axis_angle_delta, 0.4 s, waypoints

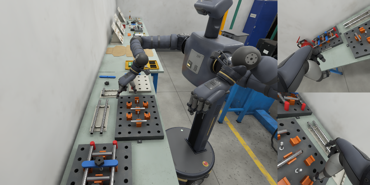R 539 -9 977, 0 0 -100, 99 16 0, 70, tips 15 -11 123, 15 104 124, 6 43 74, -10 40 66, -21 39 60. L 363 381 1135, 0 0 -100, -100 0 0, 17, tips 15 -25 125, 15 -69 125, 7 -43 75, -10 -40 66, -22 -39 60. Base. Camera 698 717 1504, -25 -78 -57, -95 30 1

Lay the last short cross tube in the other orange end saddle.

right position: 4.4 -7.8 0.0; rotation: 0.00 0.01 1.00 24.9; gripper: 7.0; thumb: 0.0 -0.1 0.0; index: 0.0 0.0 0.0; middle: 0.0 0.0 0.0; ring: 0.0 0.0 0.0; little: 0.0 0.0 0.0
left position: 0.0 0.0 0.0; rotation: 0.95 0.28 0.10 0.1; gripper: 1.6; thumb: 0.0 0.0 0.0; index: 0.0 0.0 0.0; middle: 0.0 0.0 0.0; ring: 0.0 0.0 0.1; little: 0.0 0.0 0.0
base: 0.0 0.0 0.0
